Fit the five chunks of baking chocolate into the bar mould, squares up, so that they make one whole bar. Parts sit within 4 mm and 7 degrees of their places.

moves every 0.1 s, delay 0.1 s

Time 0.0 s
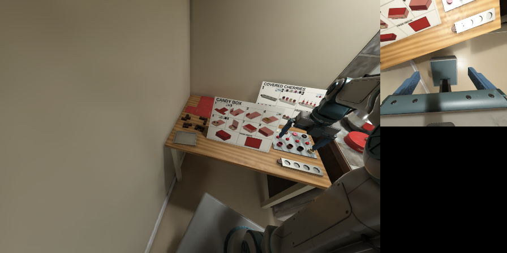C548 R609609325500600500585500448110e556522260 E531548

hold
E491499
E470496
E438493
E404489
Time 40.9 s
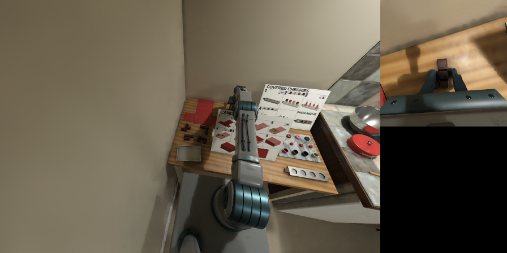C554 R591701443509597521592500461035e563611352 E508554

R500500500499500500497
R500500500499500500497
R500500499500500500500
R500500499501500500497
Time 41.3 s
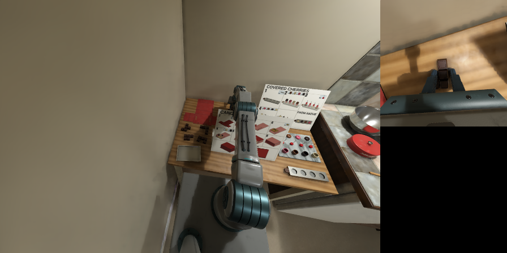C554 R591701443509598520592500461029e563612352 E508554

hold
R500500500500500500497
hold
R500500500500500500497
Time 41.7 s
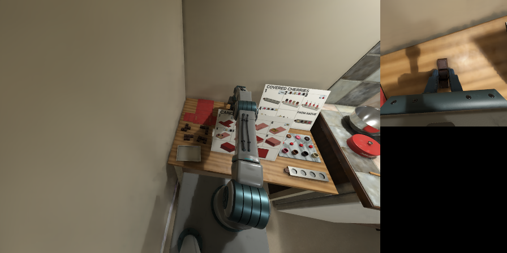C554 R591701443509597521592500461023e563611352 E508554

hold
R500500500500500500497
hold
R500500500500500500497
R500500500500500500497
R500500500500500500497
R500500500500500500497
R500500500500500500497
R500498500500500500497
R500495500500500500497
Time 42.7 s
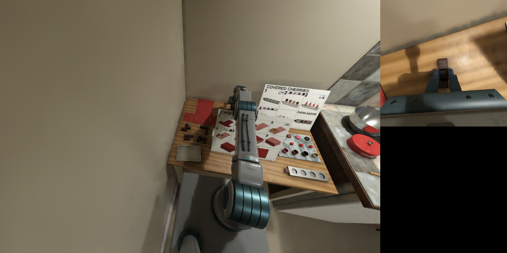C554 R591701443509597520592500461020e563611352 E508554

R499490499
R499486498
R499484498500500500497
R500484498499500500497
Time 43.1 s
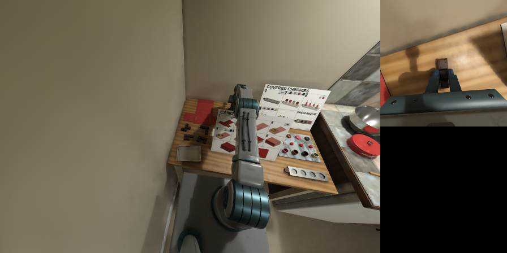C554 R591697442509597521592500461020e563607352 E508554

R500486498
R500488499
R500493499
hold
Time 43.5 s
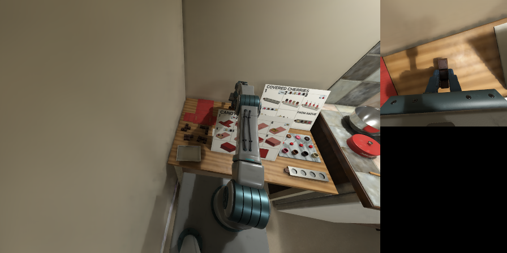C554 R590691442509598520592499462020e563601351 E508554

R500499500
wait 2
R492493500501499500500
R483485499501497500500
R472476497500494500497
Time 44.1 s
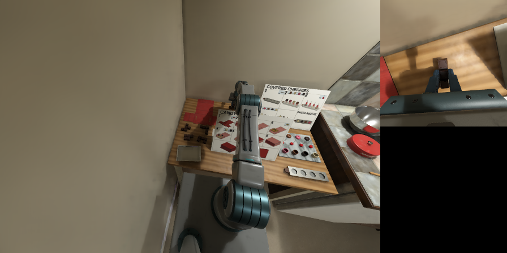C554 R589691442509598520592500462020e562600351 E508554

R465473495499492500500
R461472494499492500500
R460474492500492500500
R460476491500492500500
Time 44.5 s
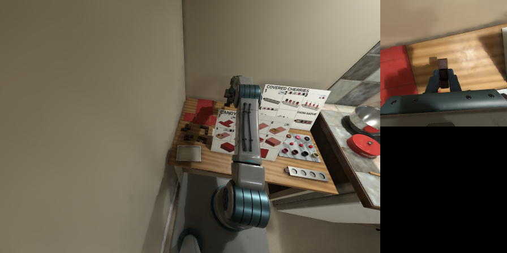C554 R576680440507598521596500471020e555585349 E508554

R461478489500492501497
R461481488499492501500
R461484487499492500497
R460489487500492500500
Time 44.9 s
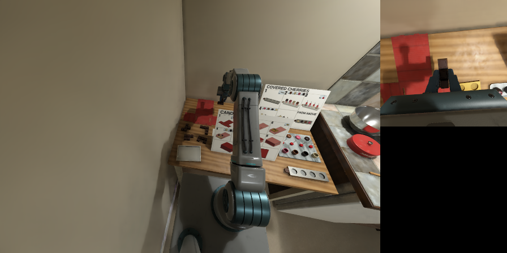C554 R560671436504597522598500483020e548572345 E508554

R460493486500492500500
R458494484500492500497
R456494483500493500500
R454493482500493500497
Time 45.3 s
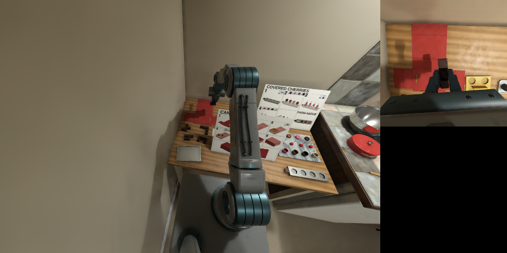C554 R540667429501597522600500496020e538562340 E508554

R453494479499493500500
R456495476499493500500
R461497474500492500500
R468498470500492501497
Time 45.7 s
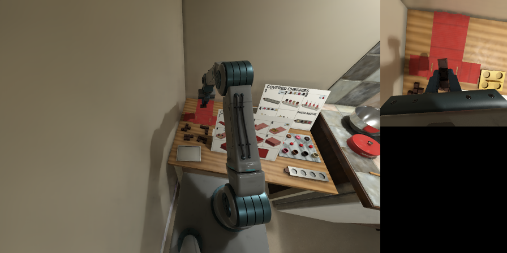C554 R523665421499598522600500505020e531557336 E508554

R474499466500492501497
R478499461500490500497
R479501457499486500500
R482501453499484500500
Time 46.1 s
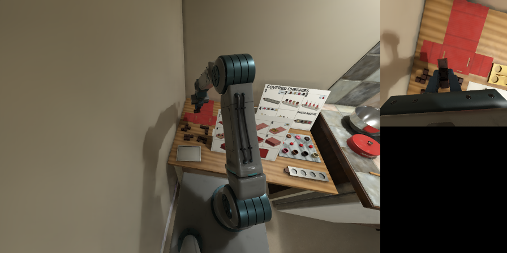C554 R511664407496597522598500517020e527549329 E508554

R485502451499484500497
R485502450500484500500
R485504451500484500500
R487504455500484500500
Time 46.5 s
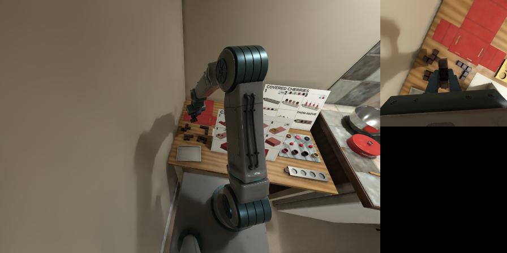C554 R504665387491598520592500540020e528541321 E508554

R491503459499484500497
R494502467499484500500
R497502473500484500497
R498504477500483500500
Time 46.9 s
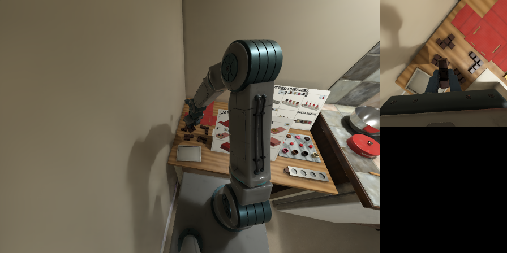C554 R500667368487598518578500562020e532536315 E508554

R499505479499483500497
R500505480499483500497
R501505481500483501497
R501504481500483501500
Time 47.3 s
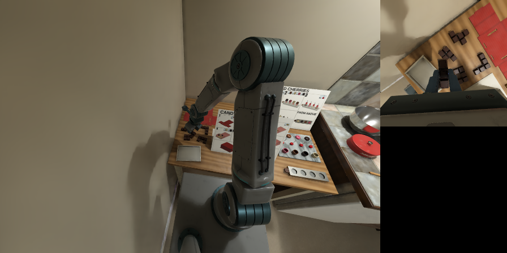C554 R500668360483598514563500578020e535536315 E508554

R501505482500483500500
R502506484500483500497
R503507485499483500497
R505507486499483500497
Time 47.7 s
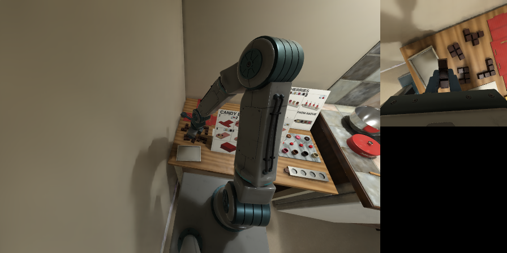C554 R500671353480597510542500591020e541536316 E508554

R506507486500483500497
R507507488500483500497
R508507490500484500500
R507506493500487500497
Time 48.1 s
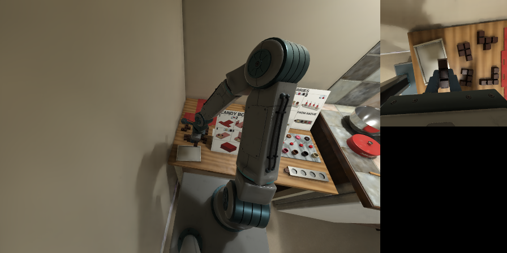C554 R502673347478598504518500598020e547538318 E508554

R505504496500490500497
R503502498500494500497
R502500500500498500497
hold
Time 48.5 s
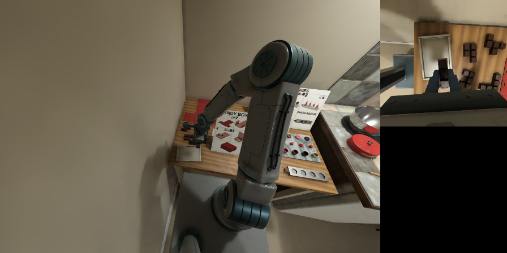C554 R505675345478598501503500600020e550540320 E508554

R499500500500500500497
R500501500500500500497
R500507501500501500497
R501514501500501500497
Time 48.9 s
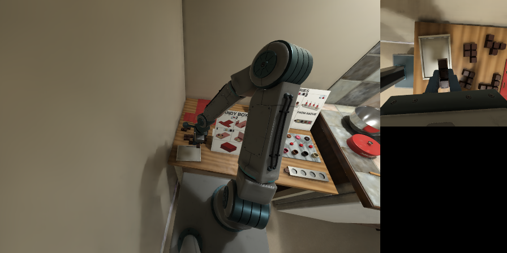C554 R505676345478598501503500600020e550541321 E508554

R500524502500501500497
R501531502500501500497
R501534502500501500497
R501532503500501500497
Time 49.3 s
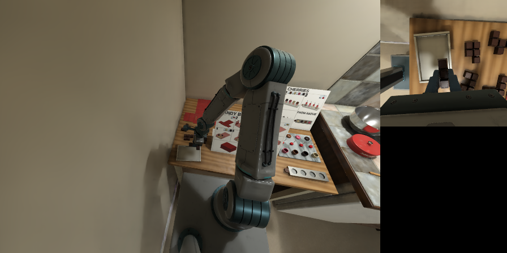C554 R505687346478597501504500600020e545549330 E508554

R500526502500501500497
R500519501
R500510501
hold
